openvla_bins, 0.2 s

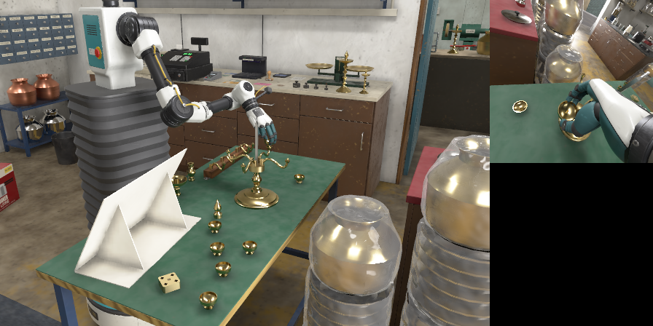R 97 -93 1675, 23 89 40, 43 28 -86, 38, tips 17 18 124, 24 71 126, 6 70 125, -10 42 56, -22 42 51. Base. Camera 740, -1 -93 -37

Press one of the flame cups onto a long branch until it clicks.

128 128 128 128 128 128 62 128 124 129 129 130 128 128 131 129 128 129 128 128 128 128 128 128 128
